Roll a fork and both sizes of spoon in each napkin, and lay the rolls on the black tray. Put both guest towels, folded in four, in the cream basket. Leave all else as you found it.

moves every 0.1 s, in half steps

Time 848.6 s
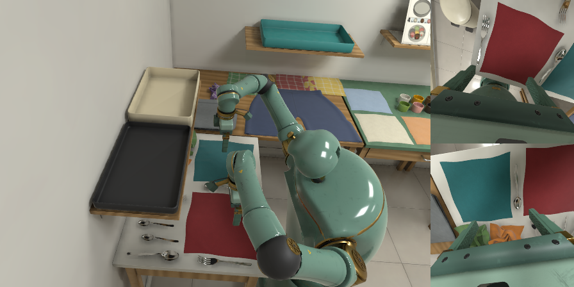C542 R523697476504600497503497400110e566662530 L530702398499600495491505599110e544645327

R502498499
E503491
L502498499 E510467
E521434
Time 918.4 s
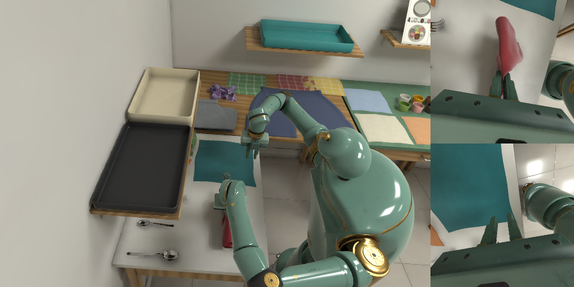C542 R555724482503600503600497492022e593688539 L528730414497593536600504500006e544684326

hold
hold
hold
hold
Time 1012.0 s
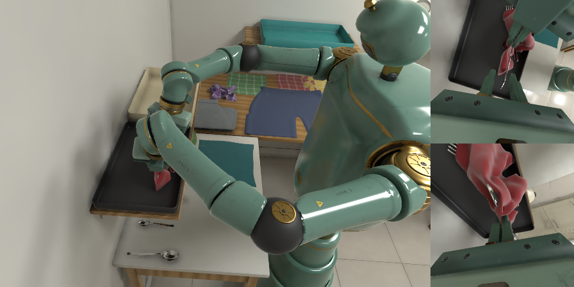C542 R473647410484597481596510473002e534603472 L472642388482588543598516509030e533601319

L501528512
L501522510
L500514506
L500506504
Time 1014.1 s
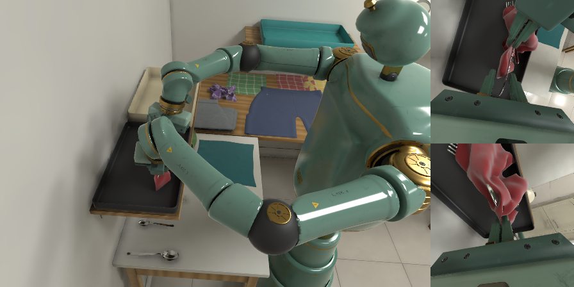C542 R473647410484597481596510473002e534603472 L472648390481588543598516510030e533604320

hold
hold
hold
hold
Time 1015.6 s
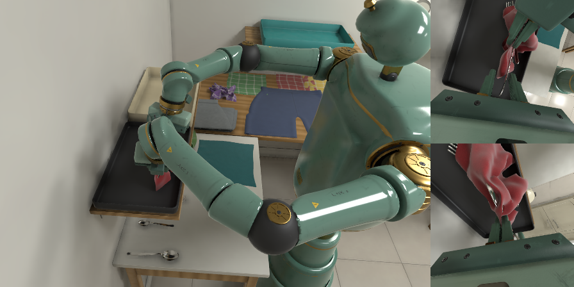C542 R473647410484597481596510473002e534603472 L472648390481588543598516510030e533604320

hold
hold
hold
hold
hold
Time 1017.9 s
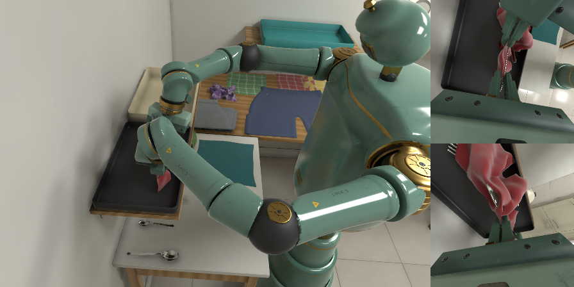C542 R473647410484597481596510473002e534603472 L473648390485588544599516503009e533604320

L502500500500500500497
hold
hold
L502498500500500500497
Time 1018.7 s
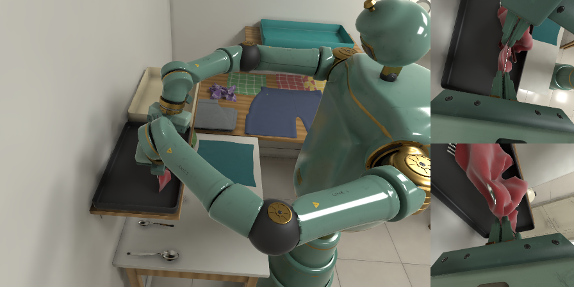C542 R473647410484597480595510472002e534603472 L473648390484588544599516504003e533604320

L502498500500502500506
hold
hold
hold
hold
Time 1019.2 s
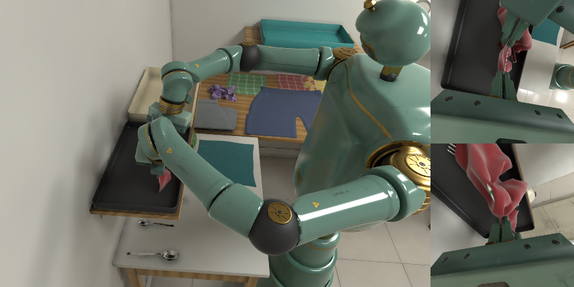C542 R473647410484597481596510472002e534603472 L473648390484588544599516503003e533604320

R502500500500498500522
hold
L500498502
hold
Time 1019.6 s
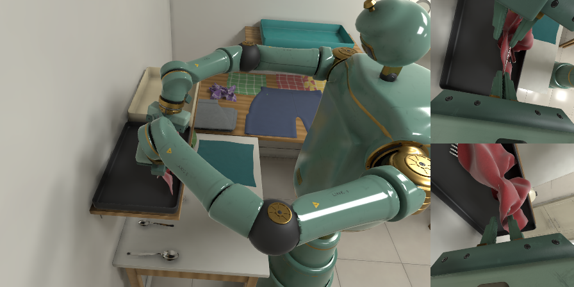C542 R472647410483597481595511471022e534603472 L474648390485589544599516502003e533604320

hold
hold
hold
R508500496
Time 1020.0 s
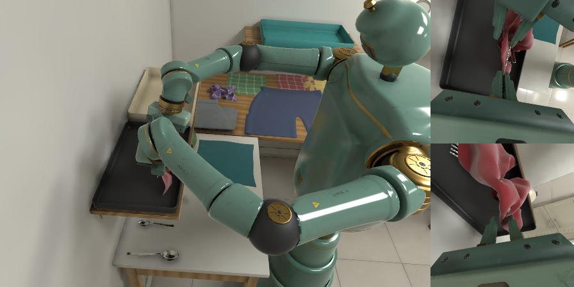C542 R472647410483597481595511471023e534603473 L474648390485589544599515502003e533604320

hold
hold
hold
hold
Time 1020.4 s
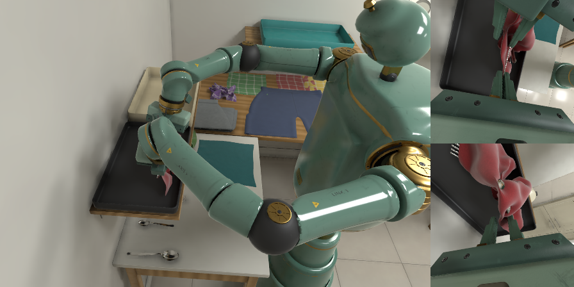C542 R472647411483597481595511471023e534603473 L474648390485589544599515502003e533604320

hold
hold
L496496502502500502500
L492496502502506502500
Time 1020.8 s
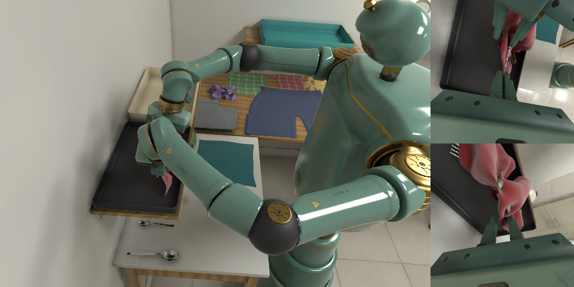C542 R472647410483597481595511471023e534603473 L474648390485589544599515502003e533604320

L488496505502510502500
L484498505500516502500
L480498505500520502500
L478498505500522502500
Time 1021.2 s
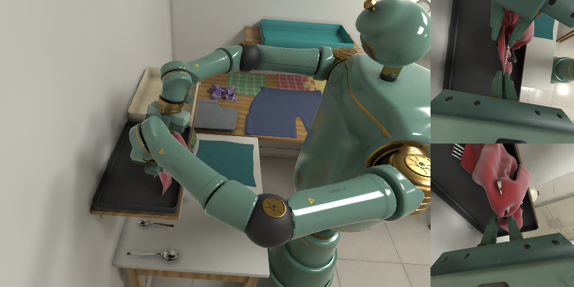C542 R471647411482597482594512468021e534603472 L472648391491589545598515490004e531605324

L478496505502522502506
L478496503502522504500
L478496505500522504500
L484498507500522502506
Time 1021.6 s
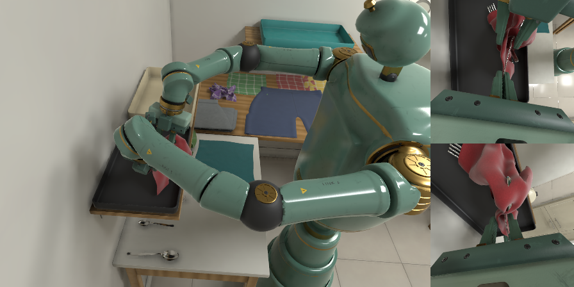C542 R473647410483597481595511471024e534603472 L468648391498588547595516475003e529606333

L486498507500522502500
L486500507500522500500
L486498507500520500500
L490498507498516500500
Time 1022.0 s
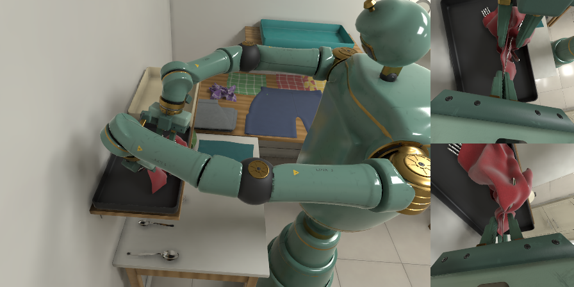C542 R473647410484597481596510473024e534603472 L464648393506588547590516460003e528605348

L496498506498512500500
L502498504e504492536
L504498502500502502500
L502498498
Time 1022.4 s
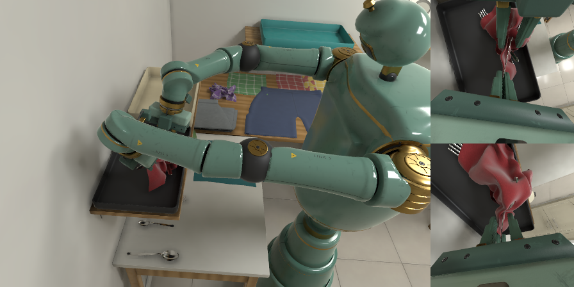C542 R473647410484597480596510473024e534603472 L464648394508589546588516454003e528603356

hold
hold
hold
hold
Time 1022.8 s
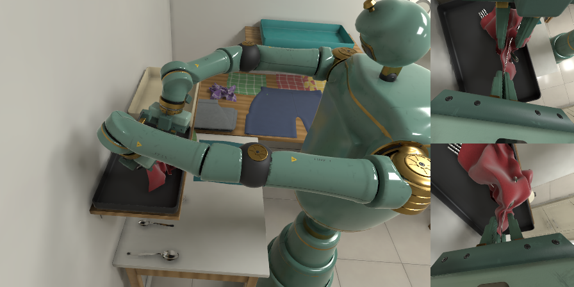C542 R473647410484597480596510473024e534603472 L464648394508588546587516454003e528603355

hold
hold
L500498498
hold
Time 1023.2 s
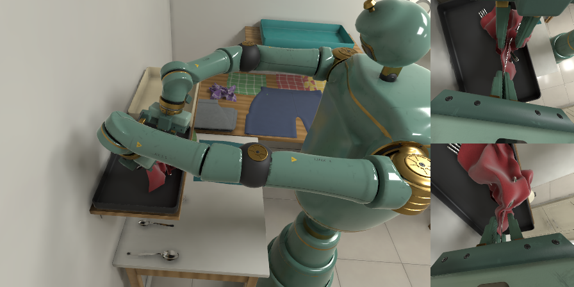C542 R473647410484597480596510473024e534603472 L464648393508588546588516455003e528603355

hold
hold
hold
hold
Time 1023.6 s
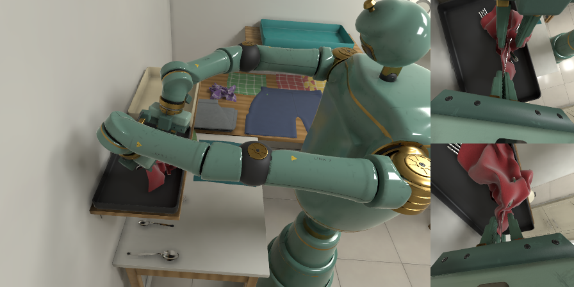C542 R473647410484597480596510473024e534603472 L464648393507588546588516455003e528603355

hold
hold
hold
hold
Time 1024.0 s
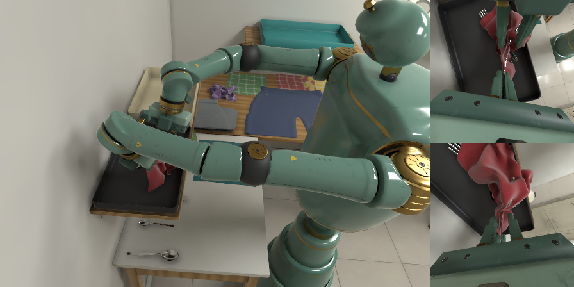C542 R473647410484597480596510473024e534603472 L464648393508588546588516454003e528603355

hold
hold
hold
hold
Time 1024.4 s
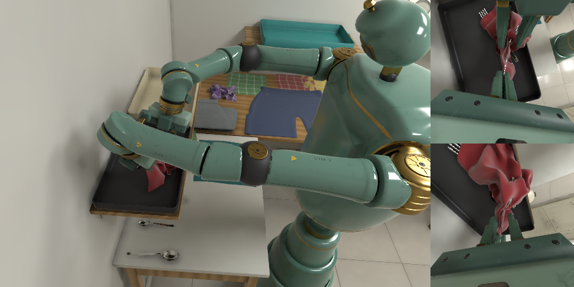C542 R473647410484597480596510473024e534603472 L464648393507588546588516455003e528603355

hold
hold
hold
hold
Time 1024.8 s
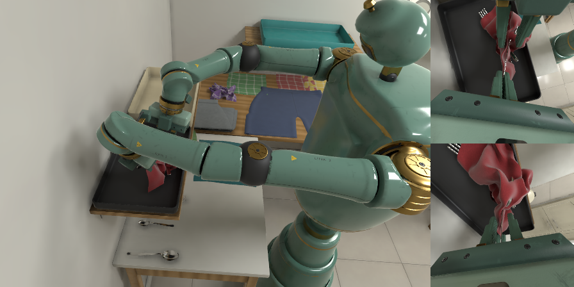C542 R473647410484597480596510473024e534603472 L464648393508588546588516454003e528603355

hold
hold
hold
hold
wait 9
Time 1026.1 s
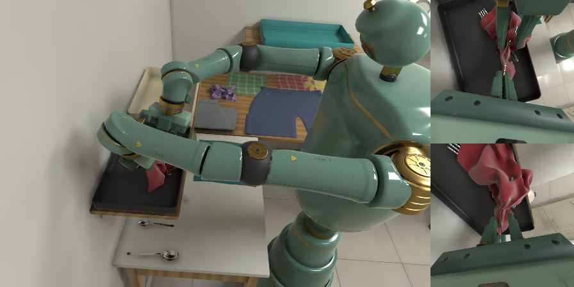C542 R473647410484597480596510473024e534603472 L464648393508588546588516454003e528603355

hold
hold
hold
hold
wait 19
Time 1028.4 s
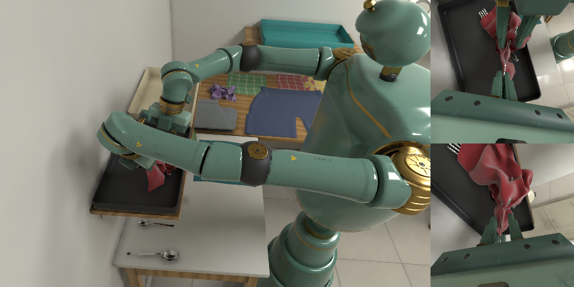C542 R473647410484597480596510473024e534603472 L464648393508588546588516454003e528603355

hold
hold
hold
hold
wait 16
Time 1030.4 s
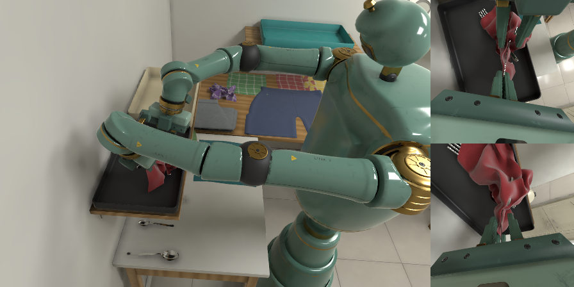C542 R473647410484597480596510473024e534603472 L464648393508588546588516454003e528603355

hold
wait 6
R504484502502498500524
R506468504502496500500
R512460505504488502500
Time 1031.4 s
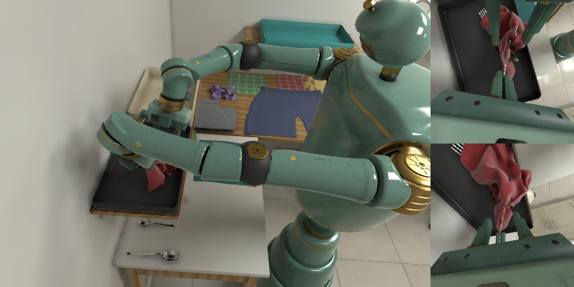C542 R473644410484597481596510475048e534601472 L463648393508588546588516454003e528603356

R521462509506480502500
R529474512506474502500
R533490516506470502500
R533498518506468504500
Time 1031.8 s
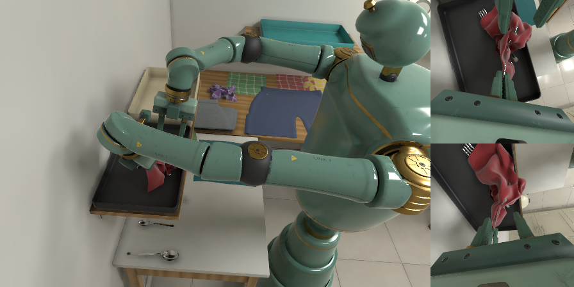C542 R477639412486597483599513490048e534597477 L464648393508588546587516454003e528603356

R533498518506468504500
R533500516506468504500
R533504514508468504500
R531510512508468504500
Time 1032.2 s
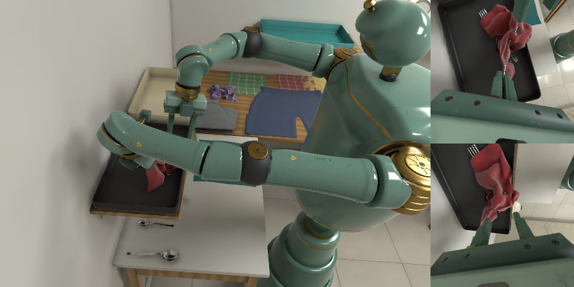C542 R484639416486598484598516514048e536596484 L464648393508588546588516454003e528603356

R531514510510470503500
R531516510510470503500
R531514510510468505500
R533514510510468505500
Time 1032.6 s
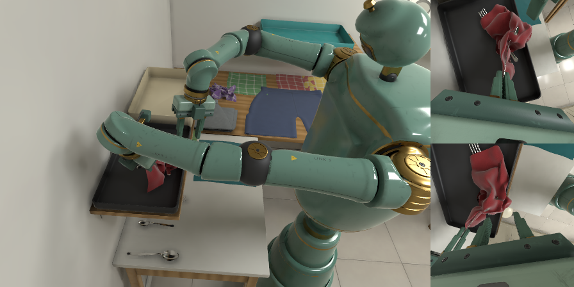C542 R491643418486598488590517540048e537596488 L464648393508588546588516454003e528603356

R531516508510472503500
R524512505506478502500
R516508503504484502500
hold
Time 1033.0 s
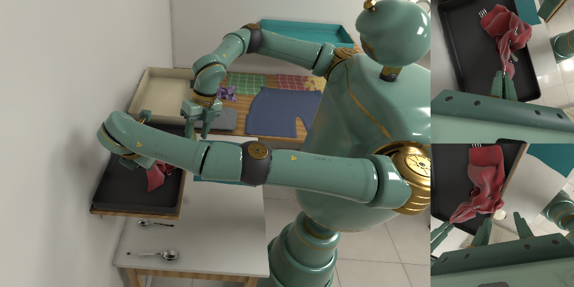C542 R496645420485599491581517556048e537596491 L464648393508588546588516454003e528603356

R502500500502498500500
hold
R502500500
hold
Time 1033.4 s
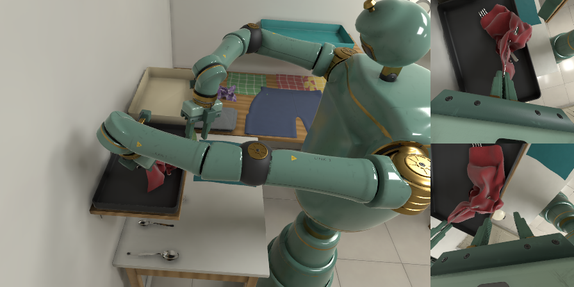C542 R496645420486599492581517557048e537595490 L464648393508588546588516454003e528603356

hold
hold
hold
hold
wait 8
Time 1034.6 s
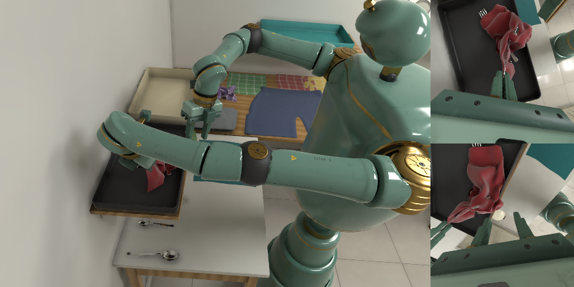C542 R496645420486599492581517557048e537595490 L464648393508588546588516454003e528603356

hold
hold
hold
hold
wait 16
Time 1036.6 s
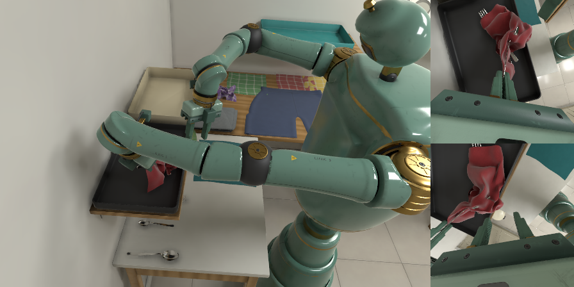C542 R496645420486599492581517557048e537595490 L464648393508588546588516454003e528603356

hold
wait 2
R502500500500494502506
R502504498502488502500
R500508498506478504500
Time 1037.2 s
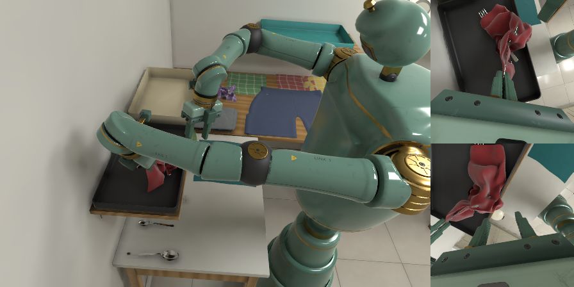C542 R496646420485599492577517562054e537596490 L464648393508588546588516454003e528603356

R500512498508472504500
R500512496508468506500
R500512496508468506500
R498512496508468506500
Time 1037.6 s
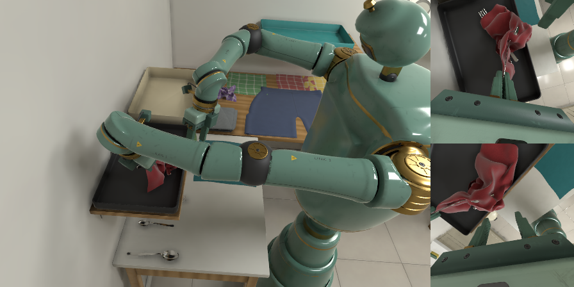C542 R495649419483598494560515579054e537595489 L464648393508588546588516454003e528603356

R498512498506468506500
R498514500506468506500
R498514500508468506500
R496516496508468504500
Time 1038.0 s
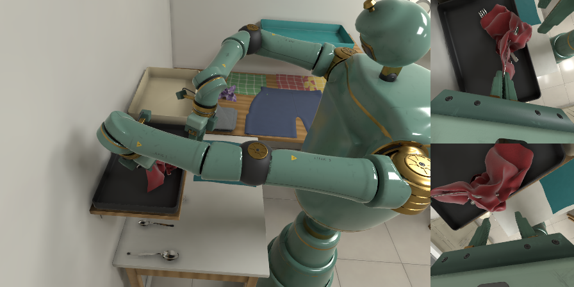C542 R494652418481598496538512592054e537595488 L464648393508588546588516454003e528603356

R496520496508468504500
R494524496508468504500
R492526498508468504500
R492528498506472502500
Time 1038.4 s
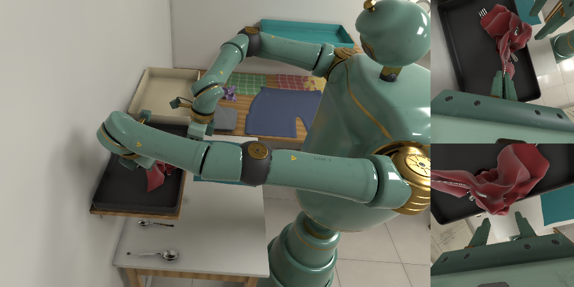C542 R493658417480598497516507599054e536596485 L464648393507588546588516454003e528603356

R492530496504478502500
R494530496504488502500
R496528498
R498522500
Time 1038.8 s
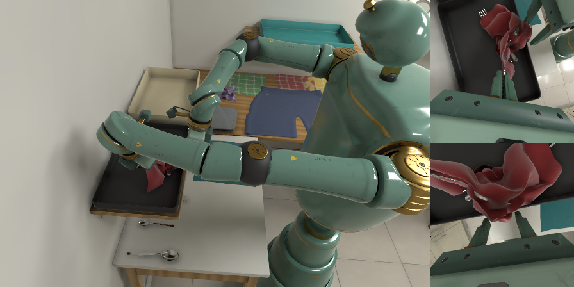C542 R491664417479598497508504600054e535599483 L464648393508588546588516454003e528603356

R498514502
hold
hold
hold
R502500500500500500493
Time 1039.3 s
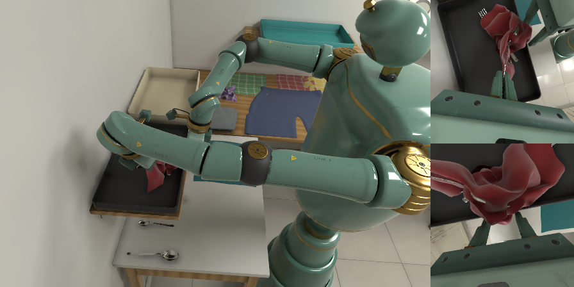C542 R491665417479598497508504600054e535601483 L464648393508588546588516454003e528603356

hold
R502498500500500500493
R502498500
R502498500500500500493
